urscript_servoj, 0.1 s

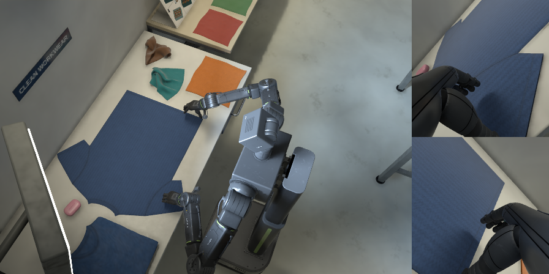R joints 19 63 -41 109 33 -51 45, 493 -319 865, 3 -1 -100, 100 3 3, 81, tips 13 -10 103, 18 89 104, 3 90 105, -11 90 102, -24 88 86. L joints 8 54 -49 133 7 -71 61, 371 175 853, 0 0 -100, -99 10 0, 81, tips 13 10 103, 18 -89 104, 3 -90 105, -11 -90 102, -24 -88 86. Torso joints 779. Base. Camera 32 719 2641, 17 -46 -87, -92 -39 3
servoj([0.3351, 1.1023, -0.7198, 1.8952, 0.5679, -0.8858, 0.7781]) # right
rq_move(0) # right
set_thumb([0.013, -0.010, 0.103]) # right
set_index([0.018, 0.089, 0.104]) # right
set_middle([0.003, 0.090, 0.105]) # right
set_ring([-0.011, 0.090, 0.102]) # right
set_little([-0.024, 0.088, 0.086]) # right
servoj([0.1461, 0.9377, -0.8603, 2.3180, 0.1288, -1.2438, 1.0562]) # left
rq_move(0) # left
set_thumb([0.013, 0.010, 0.103]) # left
set_index([0.018, -0.089, 0.104]) # left
set_middle([0.003, -0.090, 0.105]) # left
set_ring([-0.011, -0.090, 0.102]) # left
set_little([-0.024, -0.088, 0.086]) # left
set_torso([0.779])
set_base([0.000, 0.000, 0.0000])

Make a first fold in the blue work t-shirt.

servoj([0.3289, 1.1041, -0.7150, 1.8961, 0.5825, -0.9115, 0.7988]) # right
set_middle([0.003, 0.089, 0.105]) # right
